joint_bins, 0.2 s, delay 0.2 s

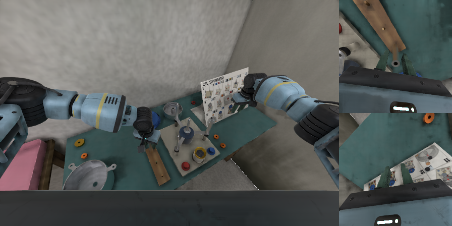R joints 94 35 -82 42 82 -81 1, 625 -410 131, 0 -1 -100, -12 99 -1, 29. L joints 108 24 -118 105 84 -64 65, 416 100 96, -1 0 -100, 30 95 0, 36. Torso joints 474. Base. Camera 147 0 633, 67 0 -74, 0 -100 0

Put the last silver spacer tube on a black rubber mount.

128 128 128 128 128 128 128 67 128 128 128 129 126 128 130 0 128 128 128 128
